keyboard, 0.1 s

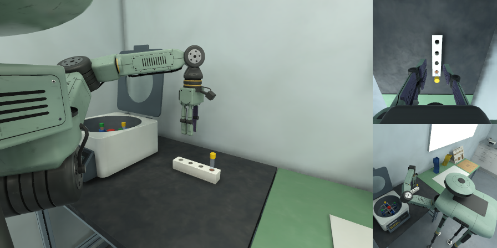R 22 200 644, 0 100 0, 55 0 84, 38. Base. Camera 385, 1 27 96, 100 -2 0

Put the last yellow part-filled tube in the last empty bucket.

> d13 f4 s7
